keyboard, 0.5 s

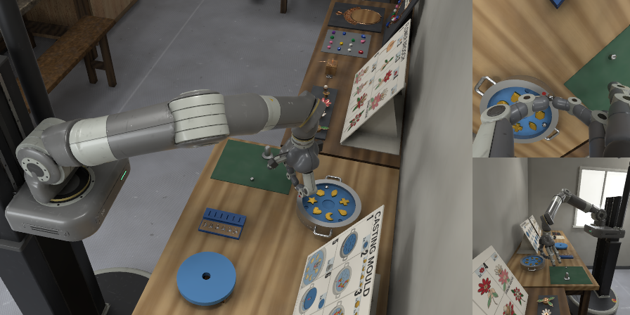R 166 1061 991, 0 100 0, -43 0 90, 4, tips 0 -16 158, 30 109 169, 0 12 160, -30 109 169. Camera 1122, -1 69 72, 100 1 0

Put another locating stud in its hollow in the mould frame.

> d23 f16 s42 e14 x4
